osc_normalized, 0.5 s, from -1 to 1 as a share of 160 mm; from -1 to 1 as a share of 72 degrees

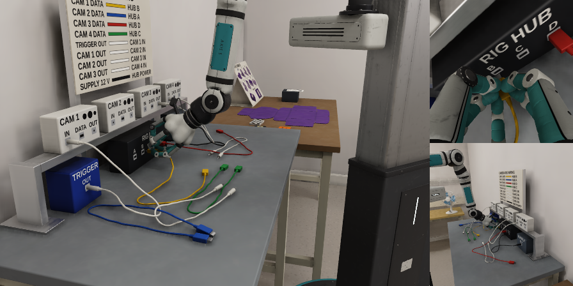R 324 580 62, 55 56 -62, -44 -44 -79, 15, tips 0 -13 140, 11 -4 140, 14 9 142, -14 10 142, -11 -4 140. Base. Camera -718 922 401, 85 -45 -29, -47 -88 0

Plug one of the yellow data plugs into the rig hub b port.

[0.036, 0.042, -0.028, -0.034, 0.038, -0.013, 0.99, 0.000, 0.000, 0.000, 0.000, 0.000, 0.000, 0.000, 0.000, 0.000, 0.000, 0.000, 0.000, 0.000, 0.000, 0.000, 0.000, 0.000, 0.000]
